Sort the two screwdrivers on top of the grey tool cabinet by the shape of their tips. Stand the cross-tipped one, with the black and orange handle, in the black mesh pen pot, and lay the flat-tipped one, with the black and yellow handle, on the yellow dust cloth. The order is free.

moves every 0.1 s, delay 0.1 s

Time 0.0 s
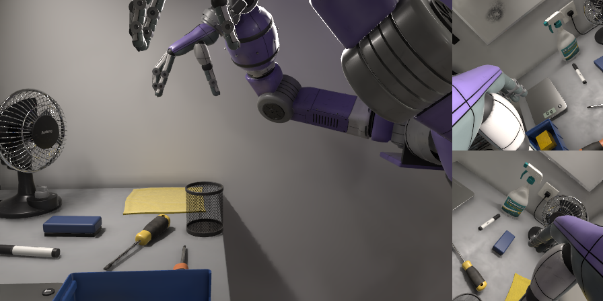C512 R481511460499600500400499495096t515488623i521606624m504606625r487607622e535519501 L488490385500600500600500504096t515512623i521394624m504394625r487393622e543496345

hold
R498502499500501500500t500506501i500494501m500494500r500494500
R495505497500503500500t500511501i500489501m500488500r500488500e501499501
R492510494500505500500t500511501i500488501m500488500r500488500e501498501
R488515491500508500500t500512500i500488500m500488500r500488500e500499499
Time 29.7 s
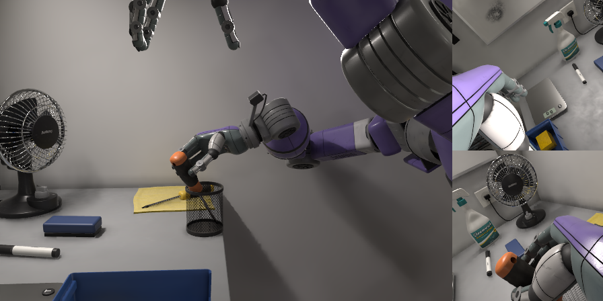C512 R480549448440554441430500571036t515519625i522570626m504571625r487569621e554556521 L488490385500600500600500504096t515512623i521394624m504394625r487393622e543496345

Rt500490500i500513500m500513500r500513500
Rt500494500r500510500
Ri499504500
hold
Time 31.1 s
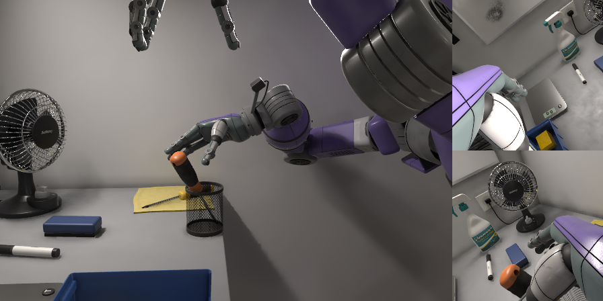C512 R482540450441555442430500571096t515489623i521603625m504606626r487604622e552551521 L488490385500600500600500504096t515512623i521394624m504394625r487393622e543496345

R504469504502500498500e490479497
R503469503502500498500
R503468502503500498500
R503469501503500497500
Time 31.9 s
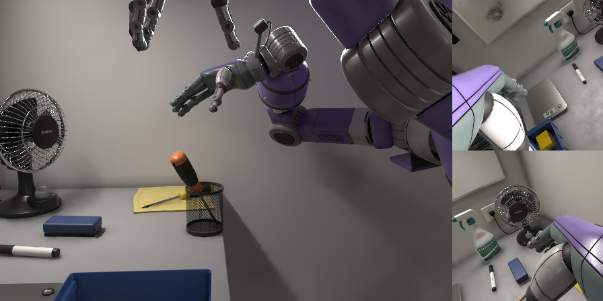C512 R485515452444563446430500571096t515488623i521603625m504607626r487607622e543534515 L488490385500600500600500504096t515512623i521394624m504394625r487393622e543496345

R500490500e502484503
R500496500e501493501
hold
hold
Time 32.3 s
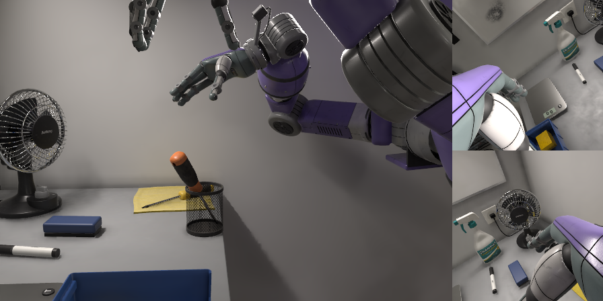C512 R485512452445564446430500571096t515488623i521603625m504607626r487607622e544530516 L488490385500600500600500505096t515512623i521394624m504394625r487393622e543496345

hold
hold
hold
hold
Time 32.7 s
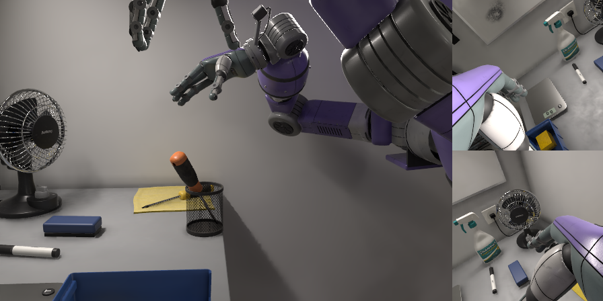C512 R485512452445564446430500571096t515488623i521603625m504607626r487607622e544530516 L488490385500600500600500504096t515512623i521394624m504394625r487393622e543496345

hold
hold
hold
hold
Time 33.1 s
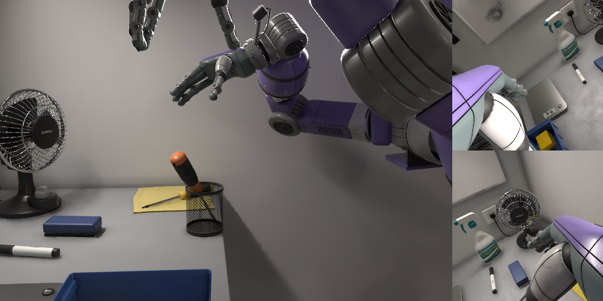C512 R485512452445564446430500571096t515488623i521603625m504607626r487607622e544530516 L488490385500600500600500504096t515512623i521394624m504394625r487393622e543496345

done
